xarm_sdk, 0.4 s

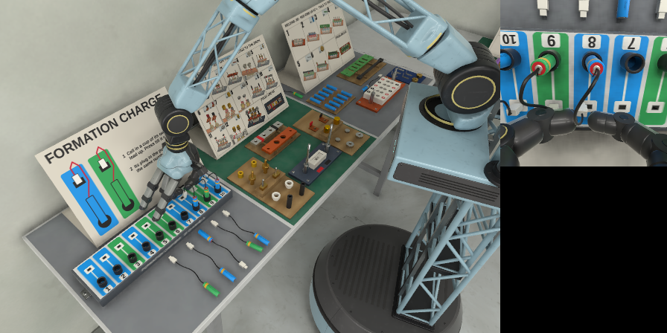R 713 330 62, 1 3 -100, 33 94 3, 10, tips 0 -19 157, 30 124 158, 0 15 159, -30 122 159. Base. Camera 245 956 915, 27 -66 -70, -92 -38 1
arm.set_servo_cartesian([713.0, 330.0, 62.3, 178.1, 0.1, 160.9])
arm.set_gripper_position(56)
arm.move_thumb(0.0, -18.9, 157.1)
arm.move_index(30.3, 123.9, 157.7)
arm.move_middle(0.0, 14.5, 159.2)
arm.move_ring(-30.3, 122.3, 159.0)
base.move(0.0, 0.0, 0.0)

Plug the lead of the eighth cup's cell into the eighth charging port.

arm.set_servo_cartesian([713.4, 329.3, 59.1, 178.0, 0.2, 161.0])
arm.set_gripper_position(59)
arm.move_thumb(0.0, -17.6, 157.4)
arm.move_index(30.3, 123.3, 157.9)
arm.move_middle(0.0, 16.2, 159.8)
arm.move_ring(-30.3, 125.0, 156.9)
